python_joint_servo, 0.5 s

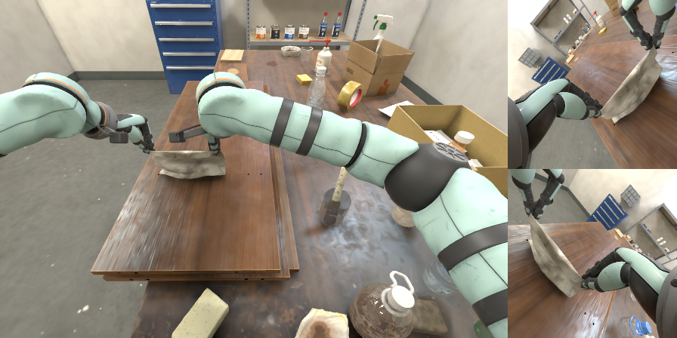R joints 100 25 -62 79 76 -92 91, 631 83 158, 9 7 -99, 97 21 10, 0, tips 13 34 105, 19 42 106, 4 41 106. L joints 84 76 -58 103 88 -68 60, 630 238 158, 9 -7 -99, -97 21 -11, 0, tips 12 -39 104, 20 -44 106, 6 -39 105. Torso joints 147. Camera 221 0 480, 72 -2 -69, -2 -100 1
right.servo_j([1.751, 0.429, -1.080, 1.373, 1.320, -1.604, 1.586])
right.gripper.move(0.000)
right.move_thumb(0.013, 0.034, 0.105)
right.move_index(0.019, 0.042, 0.106)
right.move_middle(0.004, 0.041, 0.106)
left.servo_j([1.467, 1.320, -1.013, 1.790, 1.543, -1.189, 1.053])
left.gripper.move(0.000)
left.move_thumb(0.012, -0.039, 0.104)
left.move_index(0.020, -0.044, 0.106)
left.move_middle(0.006, -0.039, 0.105)
torso.move(0.147)

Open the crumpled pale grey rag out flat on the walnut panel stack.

right.servo_j([1.651, 0.471, -1.184, 1.694, 1.130, -1.705, 1.883])
right.move_thumb(0.015, 0.057, 0.095)
right.move_index(0.016, 0.027, 0.098)
right.move_middle(0.004, 0.034, 0.102)
left.servo_j([1.279, 1.457, -1.015, 2.108, 1.159, -1.043, 1.319])
left.move_thumb(0.015, -0.059, 0.095)
left.move_index(0.016, -0.027, 0.098)
left.move_middle(0.004, -0.033, 0.102)
torso.move(0.148)
